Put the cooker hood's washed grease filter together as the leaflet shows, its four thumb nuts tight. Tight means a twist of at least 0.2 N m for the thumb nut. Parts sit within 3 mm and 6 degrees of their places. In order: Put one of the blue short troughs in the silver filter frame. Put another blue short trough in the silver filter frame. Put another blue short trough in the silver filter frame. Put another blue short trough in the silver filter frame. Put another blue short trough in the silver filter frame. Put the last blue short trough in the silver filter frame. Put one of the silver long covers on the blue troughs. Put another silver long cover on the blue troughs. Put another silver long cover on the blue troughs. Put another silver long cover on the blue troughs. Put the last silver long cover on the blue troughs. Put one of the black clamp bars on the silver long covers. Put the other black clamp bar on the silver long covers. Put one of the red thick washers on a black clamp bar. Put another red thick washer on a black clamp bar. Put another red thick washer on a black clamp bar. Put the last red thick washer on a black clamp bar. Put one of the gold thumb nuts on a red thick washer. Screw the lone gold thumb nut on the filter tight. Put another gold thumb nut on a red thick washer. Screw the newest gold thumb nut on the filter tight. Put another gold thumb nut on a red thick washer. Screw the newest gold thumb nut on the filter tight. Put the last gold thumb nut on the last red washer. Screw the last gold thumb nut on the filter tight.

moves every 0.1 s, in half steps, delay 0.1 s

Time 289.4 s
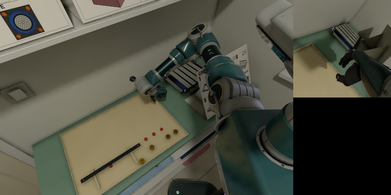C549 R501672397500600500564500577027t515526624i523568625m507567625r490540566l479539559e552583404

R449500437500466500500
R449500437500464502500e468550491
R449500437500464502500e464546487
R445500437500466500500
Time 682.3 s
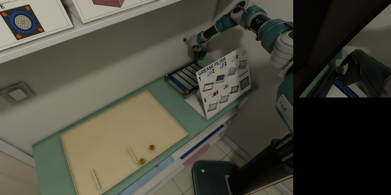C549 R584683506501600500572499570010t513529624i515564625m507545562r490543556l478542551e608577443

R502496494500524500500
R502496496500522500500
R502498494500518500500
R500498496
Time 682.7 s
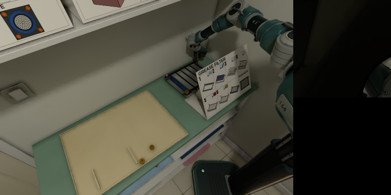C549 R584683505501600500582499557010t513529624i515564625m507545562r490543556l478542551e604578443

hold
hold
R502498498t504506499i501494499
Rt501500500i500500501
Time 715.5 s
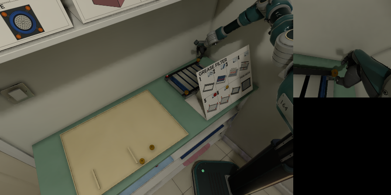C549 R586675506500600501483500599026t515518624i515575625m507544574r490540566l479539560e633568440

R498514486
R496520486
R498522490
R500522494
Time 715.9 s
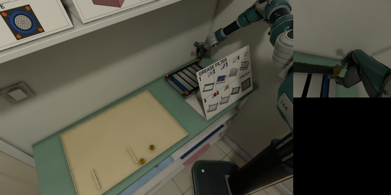C549 R586678504500600501483499599026t515518624i515575625m507544574r490540566l479539560e632569440

R500520496
R500514496
R498508496
hold
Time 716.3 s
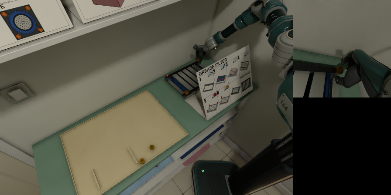C549 R586682504500600500483500599026t515518624i515575625m507544574r490540566l479539560e629571441

hold
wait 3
R502500498
hold
R502498498
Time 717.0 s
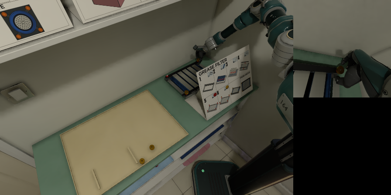C549 R586683504500600501483500599026t515518624i515575625m507544574r490540566l479539560e628571441

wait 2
Rt500502500i500498500
R500500496t500505500i500496500
Ri500496500
Rt500504500i500496500
R500498496t500503500i500496500
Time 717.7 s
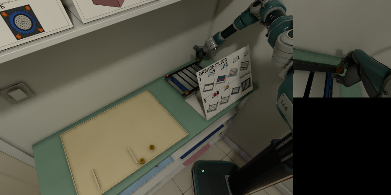C549 R586683504500600501483500599020t515523624i515572625m507544574r490540566l479539560e628571441

Rt500503500i500496500
Rt500503500i500496500
Rt500503500i500496500
Rt500503500i500496500
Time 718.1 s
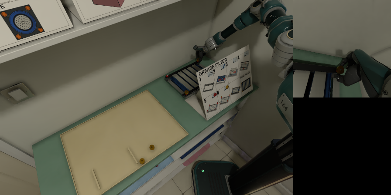C549 R586683504500600501483500599015t515526624i515567625m507544574r490540566l479539560e628571441

Rt500504500i500496500
Rt500499500i500495500
Rt500505499i501494499
Rt501517495i503484494m500500498r500500498l500500498
Rt503528490i505474489m500500497r500500497
Rt503530488i505473487l501500497
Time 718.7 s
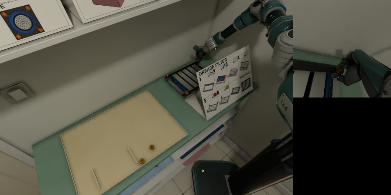C549 R586683504500600501483500599011t515528624i515563625m507544573r490540565l479539559e628571441

Rt502530488i504472487m500500497r500500497
Rm500500497r500500497l501501498
Ri504472488m500500497l500500498
Rm500500497r500500497l500500498
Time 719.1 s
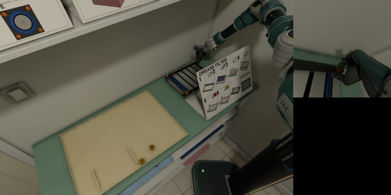C549 R586683504500600501484499599009t516529624i518563625m507544569r490540562l479540556e628571441

hold
Ri504472487m500500497r500501497l500501498
hold
Rt503529488m500500497l500501498
Rt503529489m500501498r500501498l500501498
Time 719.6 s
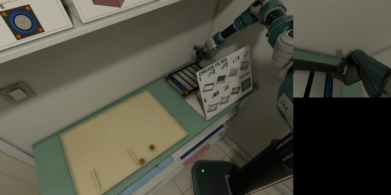C549 R586683504500600501484499599009t515529624i515563625m507544565r490541558l479541553e628571441

R500498498500504500500
R500498496500506500500
R500498496500508500500r499502499
R500498496500510500500
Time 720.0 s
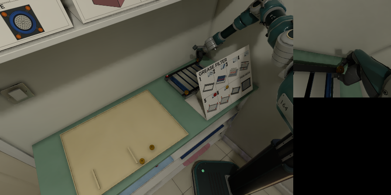C549 R586683504500600500486500599010t515529624i515563625m507545563r490542556l478541551e628571441

R500498496500510500500
R500498496500510500500
R500498498500510500500
R502498498500508500500
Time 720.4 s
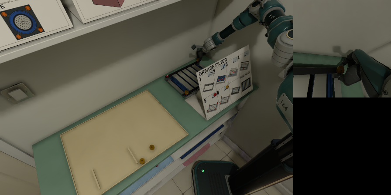C549 R586683504500600500494500600010t513529624i515563625m507545563r490543556l478541551e627571441

R502498496500508500500t506529489
R502498496500510500500
R502498496500510500500
R502498496500510500500
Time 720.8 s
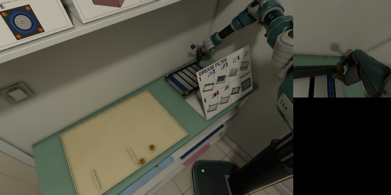C549 R586683504500600500500500600009t513529624i515563625m507545563r490543556l478541551e626571442

R502498496500510500500t508529488i505473488
R502498496500510498500
R502498496500508498500
hold
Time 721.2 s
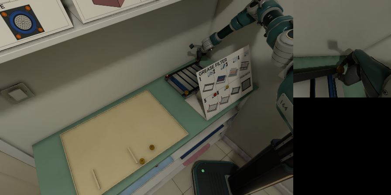C549 R586683504500600500507500600009t512530624i516563625m507545563r490543556l478541551e625571442

R500498496500504500500
hold
R500498496500504500500
R502498496500504500500t510529489
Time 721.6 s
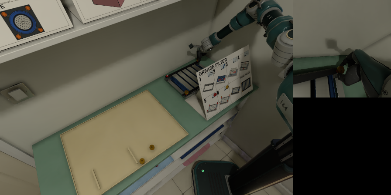C549 R586683504500600500509500600009t512530623i516563625m507545563r490543556l478541551e625572442

R502498496500504500500
R502498496500504500500
R502498496500504500500
R500498496500500500500
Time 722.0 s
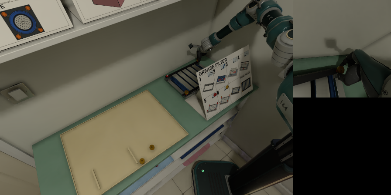C549 R586683504500600500511500599009t512530624i516563625m507545563r490543556l478541551e624572442

R500498496500498500500t511529488
hold
hold
hold
R502498496500504500500t512530488
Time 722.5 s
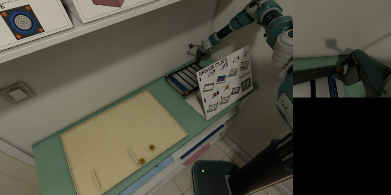C549 R586683504500600500510500599009t513530624i516563625m507545563r490543556l478541551e624572442

R502496496500508500500
R500496496500510500500
R500496496500510500500e480498504
R500496496500508500500e480498502
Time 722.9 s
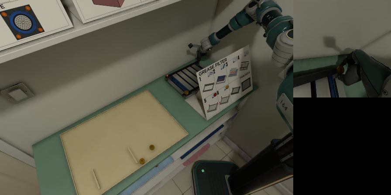C549 R586683504500600500515500599009t513530624i516563625m507545563r490543556l478541551e624572442

R500496496500508500500e482500502
R500496496500508500500e484502502
R500496496500506500500t513530488
R502496496500504500500
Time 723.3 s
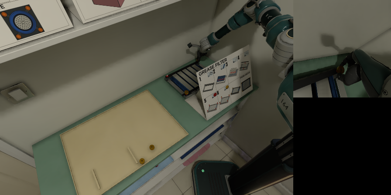C549 R586683504500600500520500598009t513530624i516563625m507545563r490543556l478541551e622571442

R502498496500504500500
hold
R500496496500504500500
R500498498500500500500
